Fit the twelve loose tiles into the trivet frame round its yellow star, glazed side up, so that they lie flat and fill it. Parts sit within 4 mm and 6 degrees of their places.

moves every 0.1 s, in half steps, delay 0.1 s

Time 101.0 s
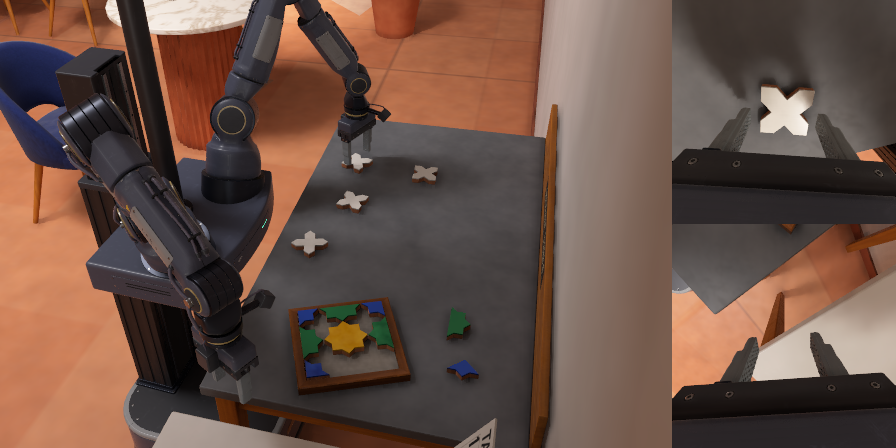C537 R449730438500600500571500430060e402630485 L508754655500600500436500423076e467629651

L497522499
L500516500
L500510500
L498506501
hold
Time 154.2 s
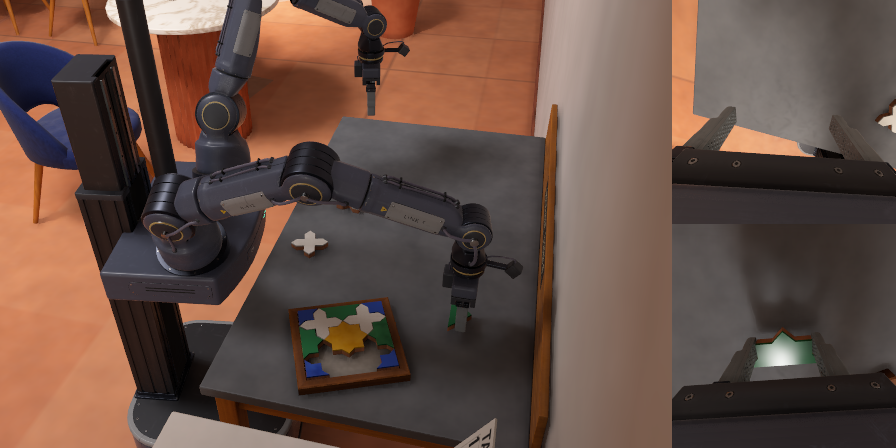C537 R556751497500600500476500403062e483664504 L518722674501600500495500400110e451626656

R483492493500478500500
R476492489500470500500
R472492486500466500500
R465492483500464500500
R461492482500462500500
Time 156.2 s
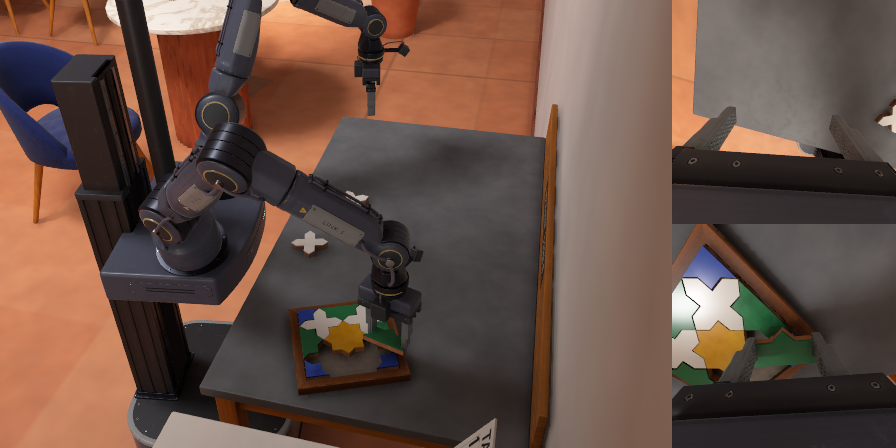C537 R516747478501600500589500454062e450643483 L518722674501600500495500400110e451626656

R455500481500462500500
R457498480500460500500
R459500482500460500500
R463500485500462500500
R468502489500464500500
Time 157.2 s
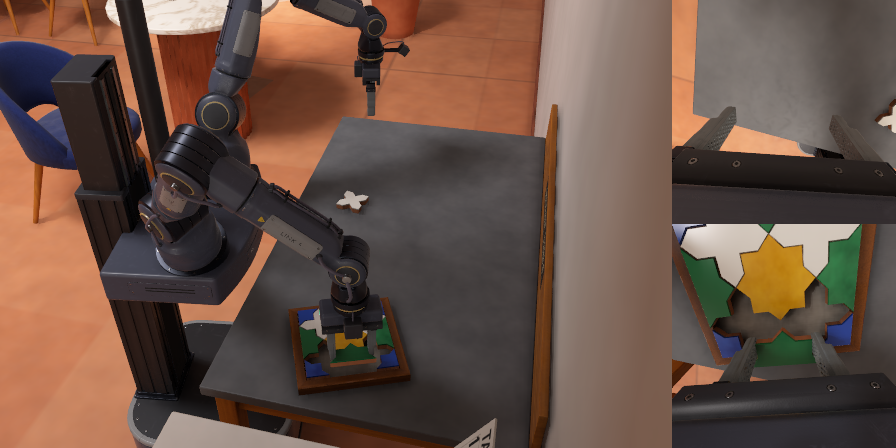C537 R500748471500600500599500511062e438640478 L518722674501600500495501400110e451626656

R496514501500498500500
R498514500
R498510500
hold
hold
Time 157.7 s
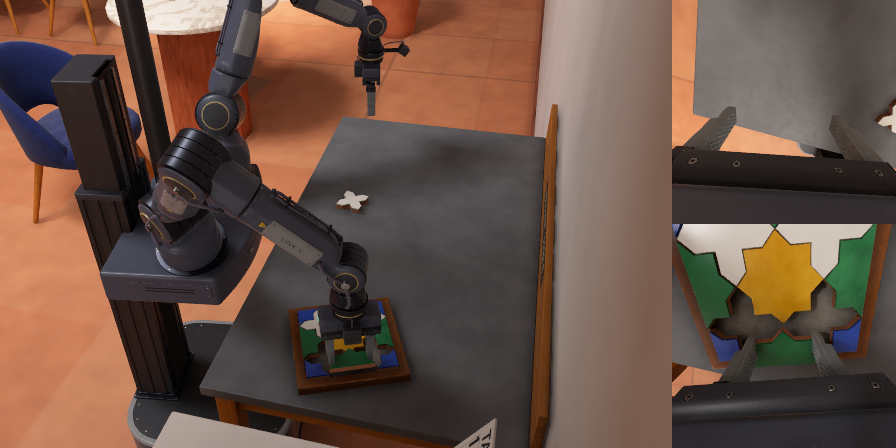C537 R499751471500600500599500513062e440642477 L518722674501600501495501400110e451626656

hold
R500500500
R500502502
R500504502
R500504502
R500504500
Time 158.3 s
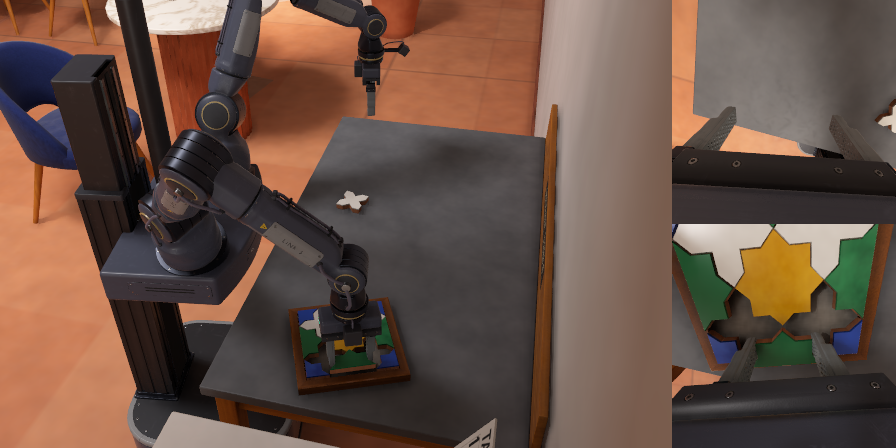C537 R500752471500600500599500513062e440642477 L518722674501600501495501400110e451626656

R498504500
R498502500
hold
hold
R498500500
R498504502
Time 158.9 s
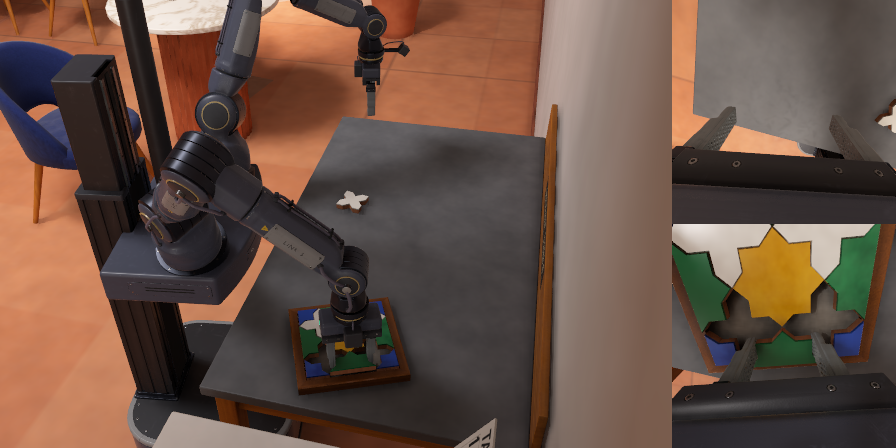C537 R500753471500600500599500513062e441643477 L518722674501600501495501400110e451626656

R498506502500500502500
R498506500
R498504500
R498504500
hold
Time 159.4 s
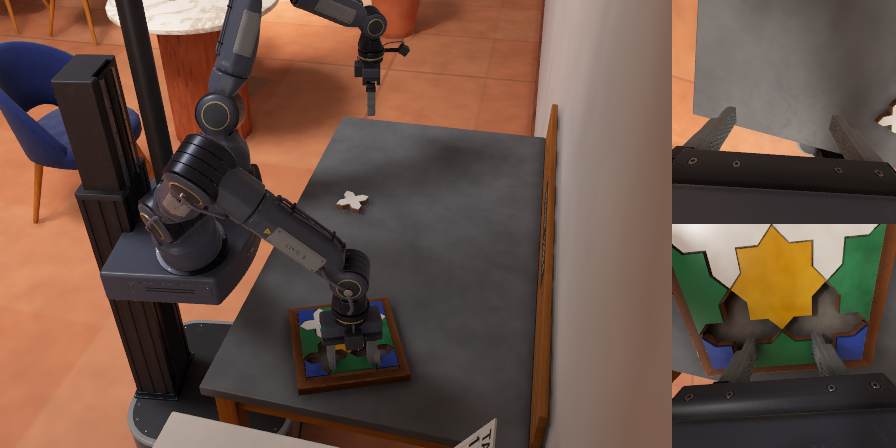C537 R500755471499600500599501513062e442644476 L518722674501600501495501400110e451626656

hold
hold
R498498500500500500514
R498498500500500500511
hold
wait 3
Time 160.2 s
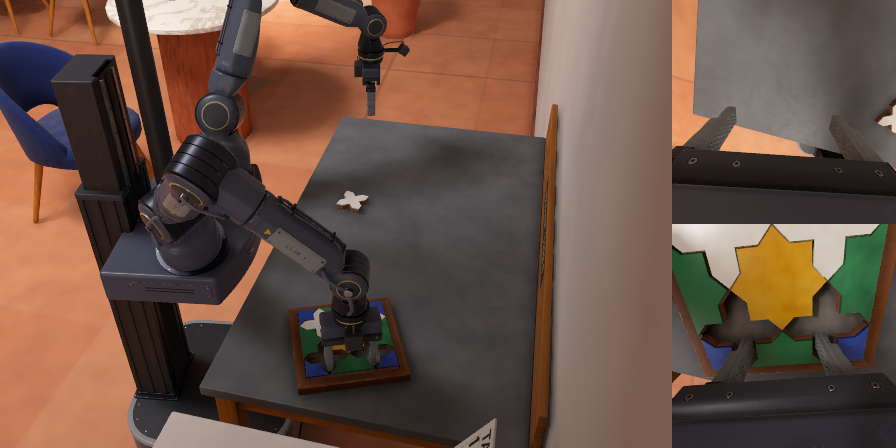C537 R500755471499600500599501513073e442644476 L518722674501600501495501400110e451626656

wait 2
R498490500
R498482500
R498468500
R498460500500502498503
R497464507500504498500
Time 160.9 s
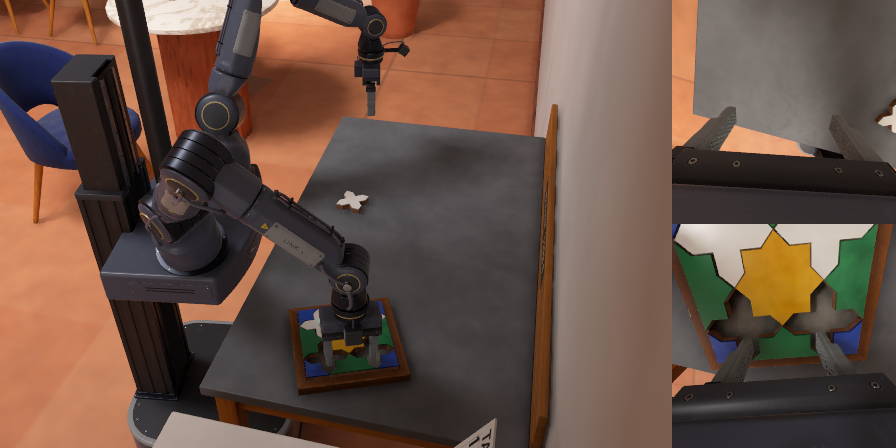C537 R500750471500600500599500513073e439641478 L518722674501600501495501400110e451626656

R494476515500506498500
R493484531500512498500
R489486546500518500500
R486486565500522500500
R482488578500522500500
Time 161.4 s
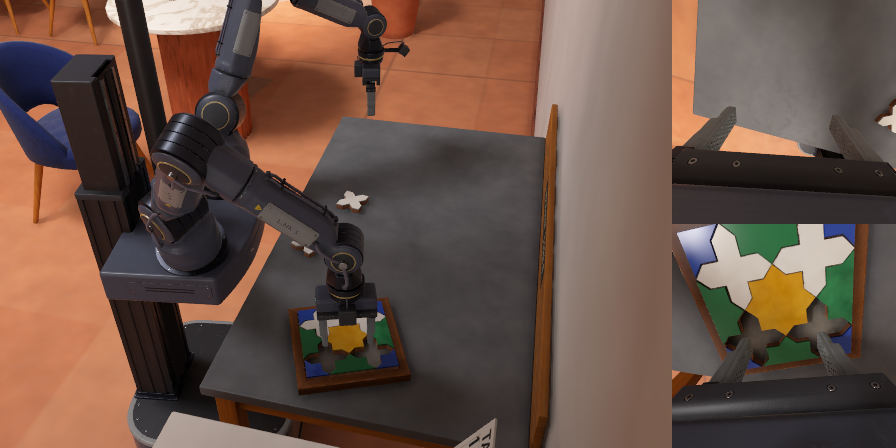C537 R498745479501600500600499502076e437637481 L518722674501600501495501400110e451626656

R477490590500524500500
R476492597500524500500
R475494601500524500500
R475496601502524500500
R473496601502526500500
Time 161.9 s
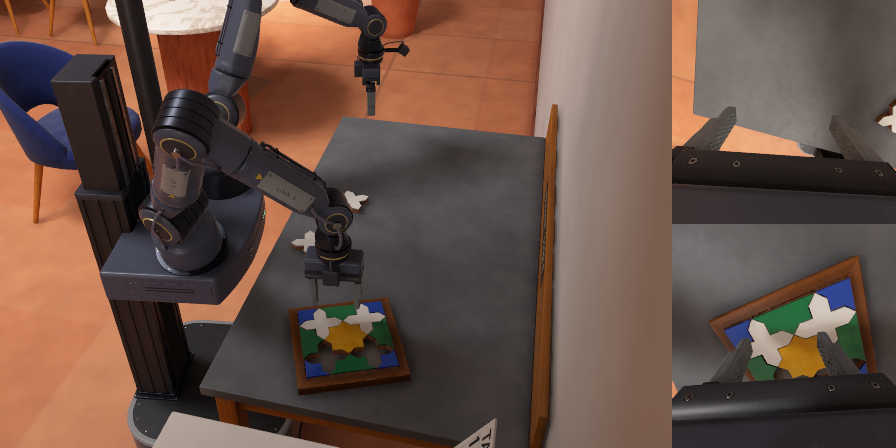C537 R492743504501600499598499480076e436631490 L518722674501600501495501400110e451626656

R475498599500526500500
R475502599500524500500
R475504603502524502500
R477504599502526502500
R475506601502526500500
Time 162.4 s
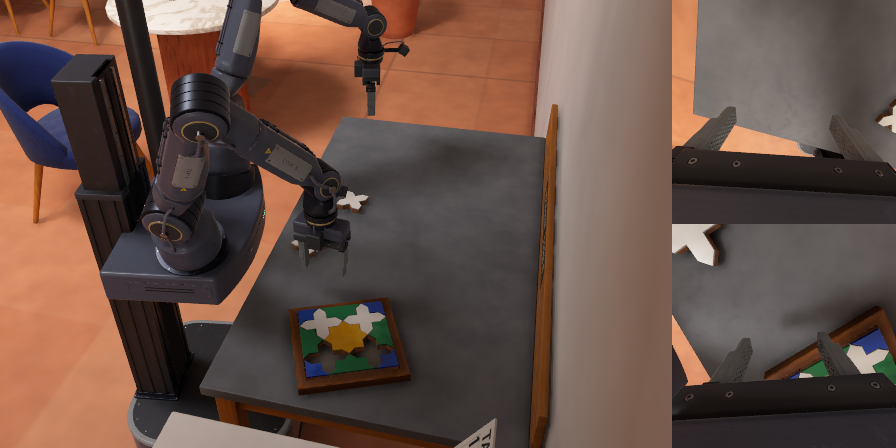C537 R486744530500600499591499458076e440629498 L518722674501600501495501400110e451626656

R475506599502524500500
R475506601502524500500
R478508592500526500500
R479508584500526500500
R482506569502522500500
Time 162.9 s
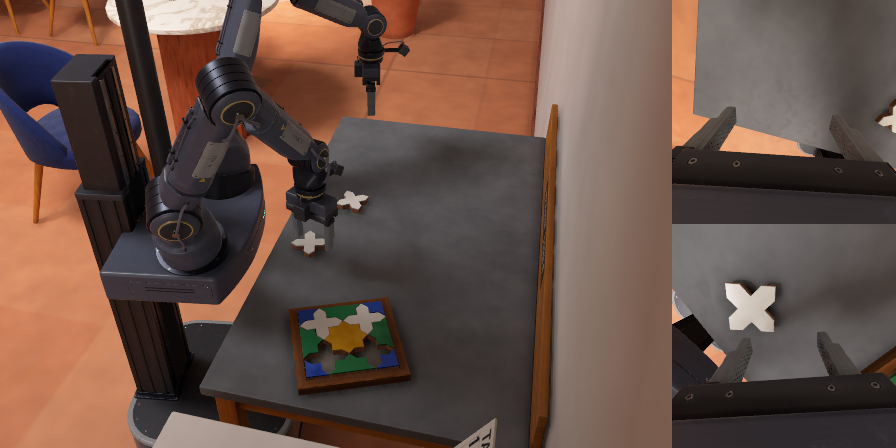C537 R479746558501600499577499437076e452629515 L518722674501600500495501400110e451626656

R486506555502520500500
R491508536502516500500
R493510521502510500500
R495512509
R498516502e517510504
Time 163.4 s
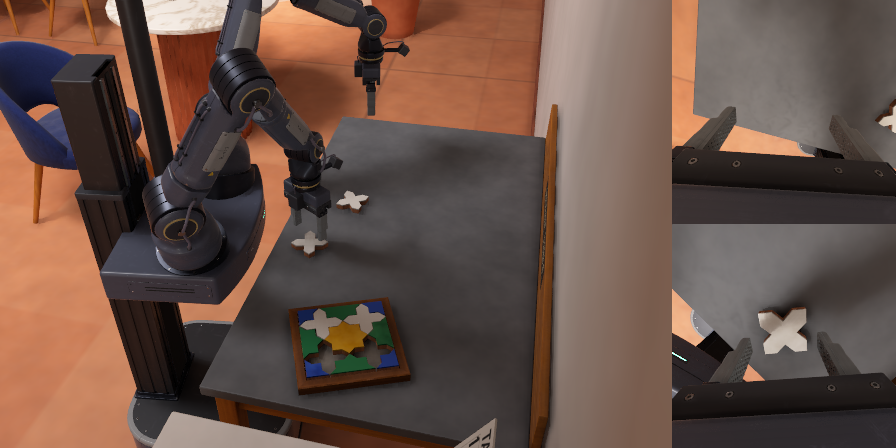C537 R477748568501600499569499428076e455629522 L518722674501600500495500400110e451626656

R498514498
R498510498
hold
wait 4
R497500496
hold
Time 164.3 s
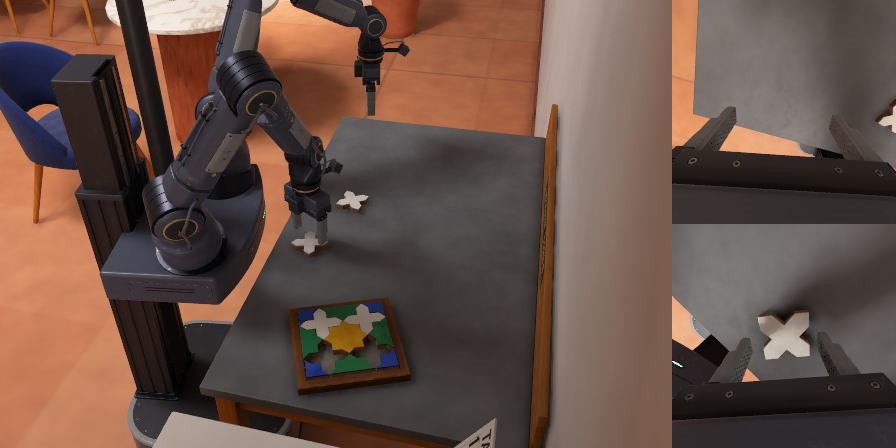C537 R477751568501600500569499428076e458631523 L518722674501600500495500400110e451626656

hold
hold
R500506498
R497516496
R497522494
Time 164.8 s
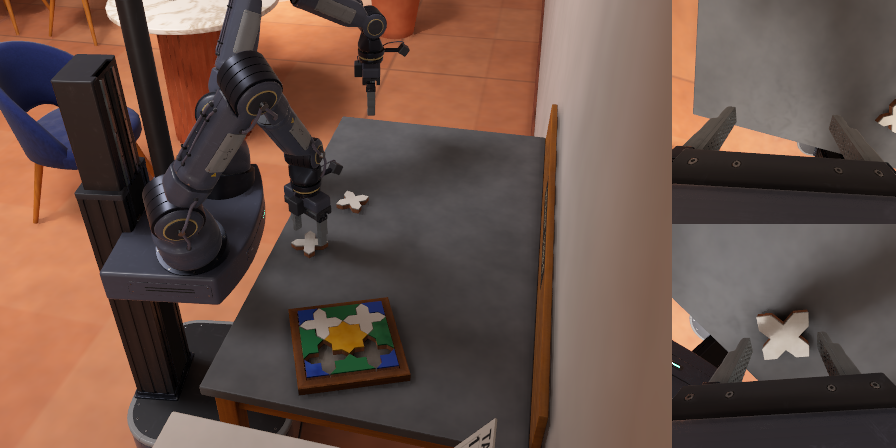C537 R477752567501600500569499428076e458631523 L518722674501600500495500400110e451626656

R497524494500498502500
R497520496
R498516498500500500500
R498510500
R498504500
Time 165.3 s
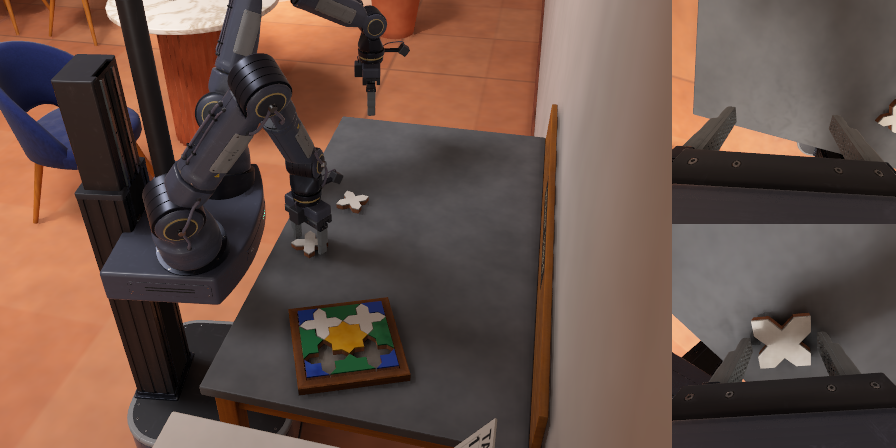C537 R477758567500600500570500428076e462634526 L518722674501600500495500400110e451626656

hold
R498500498
R498500498500500500468
hold
hold
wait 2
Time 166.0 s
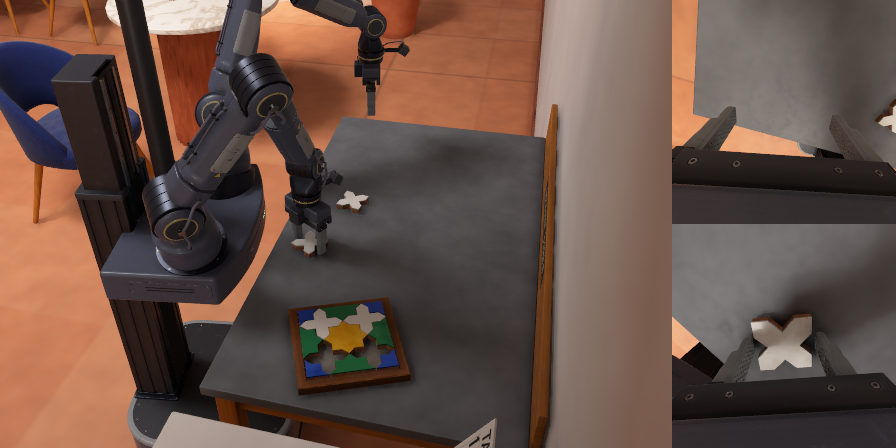C537 R477758567500600500570500428057e462634527 L518722674501600500495500400110e451626656

hold
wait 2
R498490498
R498480498
R498466498
R498458498
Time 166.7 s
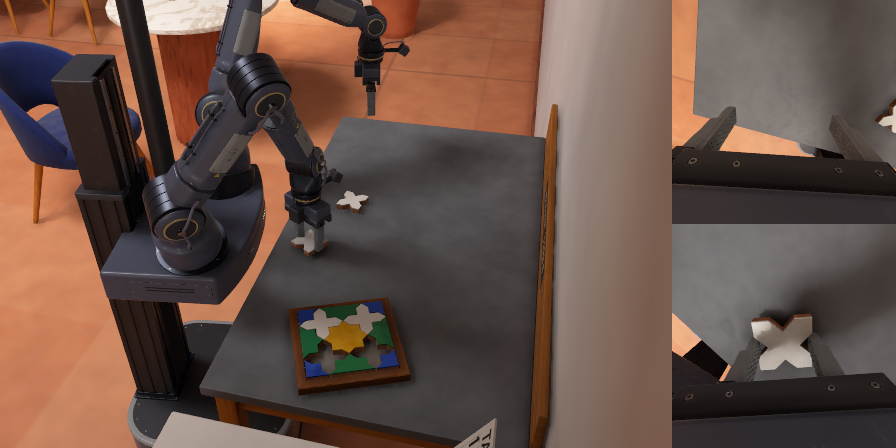C537 R477755567500600500570500428055e460632524 L518722674501600500495500400110e451626656

R499464494
R504478485
R508488474500498500500
R512488462
R516490449500496498500
